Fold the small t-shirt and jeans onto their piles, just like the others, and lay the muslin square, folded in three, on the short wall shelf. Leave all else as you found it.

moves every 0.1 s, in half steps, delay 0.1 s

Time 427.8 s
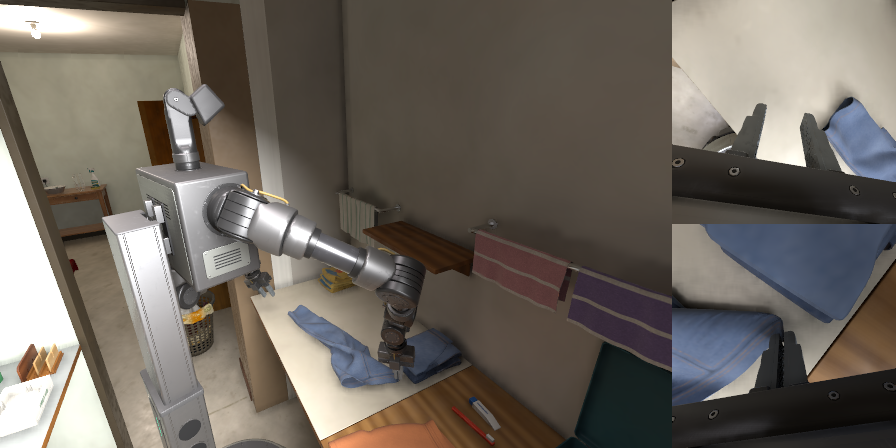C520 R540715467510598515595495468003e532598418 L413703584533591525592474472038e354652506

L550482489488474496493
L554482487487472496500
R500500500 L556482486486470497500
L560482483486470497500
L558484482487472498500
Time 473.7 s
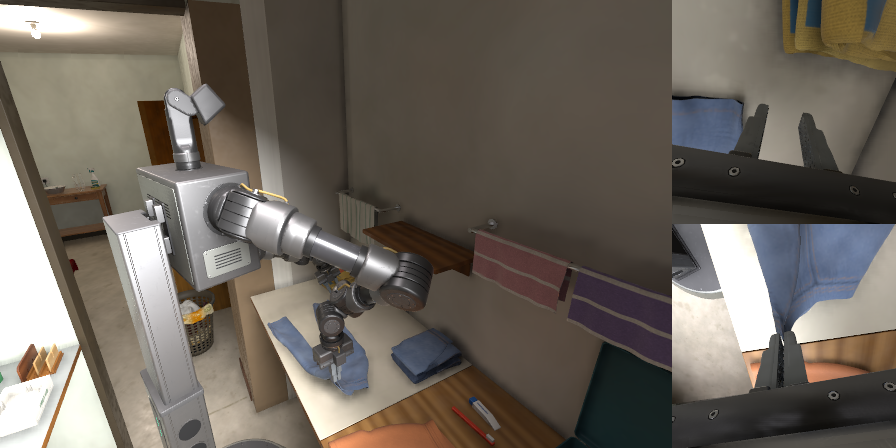C520 R490694445503600504585495553003e532592407 L484708597528595517589468533034e400636555

L439484461500494509500
L438486458500494509500
L436488457498494508500
L436490459498496508500
L436494462498496508500
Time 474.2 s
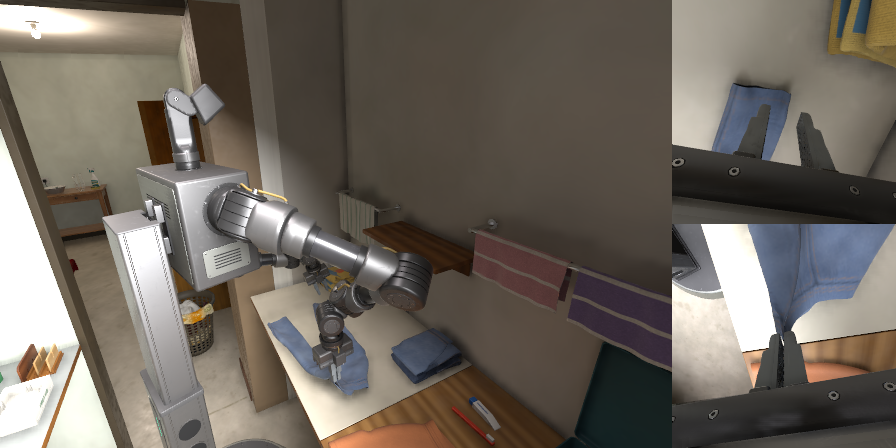C520 R490694445503600504585495553003e532592407 L470704587521596518589474537030e386645546

L441496462498496508500
L445500462496494507500
L447504462497496505500
L446508460496496507500
L445512459498496508500
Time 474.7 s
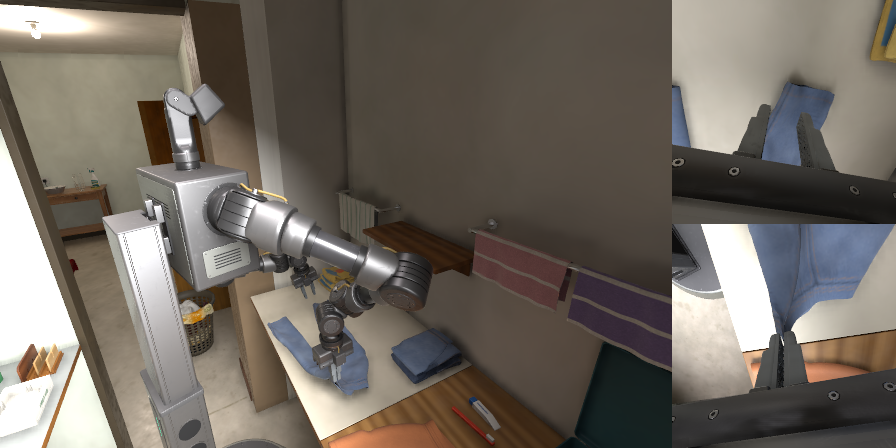C520 R490694445503600504585495553003e532592407 L456704578515597517589479541030e374649540

L442514460498494508500
L440516459496494507500
L442514460496496507500
L445514462496496507500
L450514466497496505500
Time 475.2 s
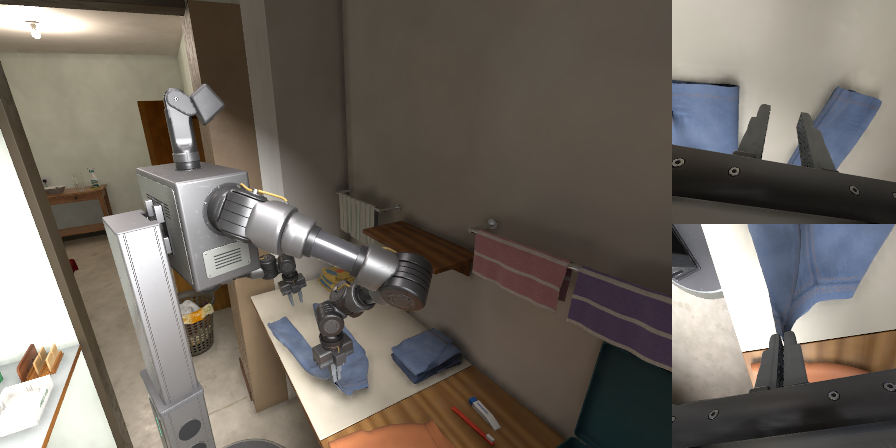C520 R490693445503600504585495553003e532592407 L442707568509598515588485545030e362652535

L457512470497498505500
L467510477498498504500
L476508481498498504500
L486506488
hold
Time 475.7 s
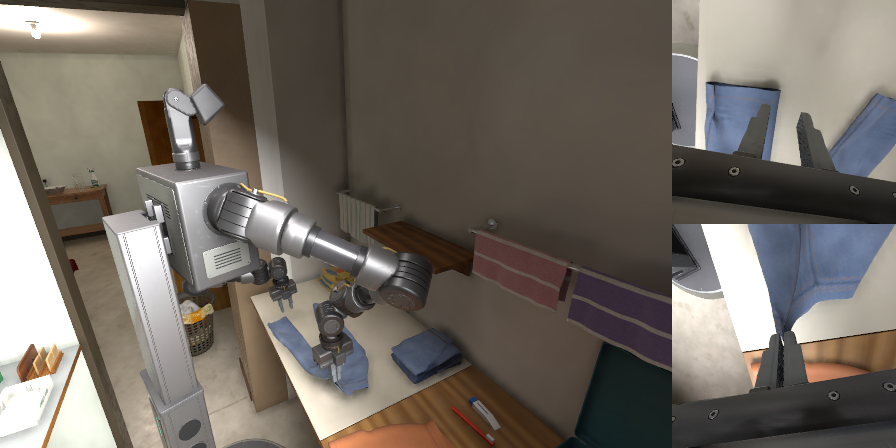C520 R490693445503600504585495553003e532592407 L433709561505599513588489547030e356652532

L500500500
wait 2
L498508499497498501500
L498516499496498504500
L497524501492496507500
L497528501492496507500
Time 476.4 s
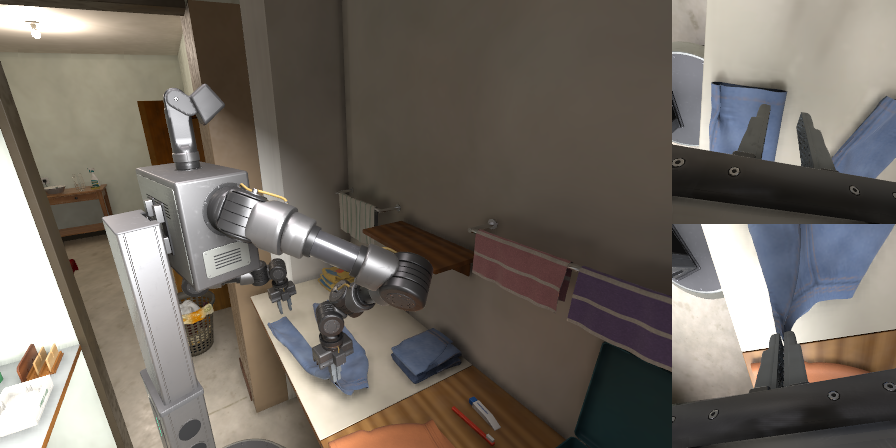C520 R490693445503600504585495553003e532592407 L433712561503599511587492548030e358652531

L497528501493496505500
L498526499496496504500
L497522501
L497522501
L499520502
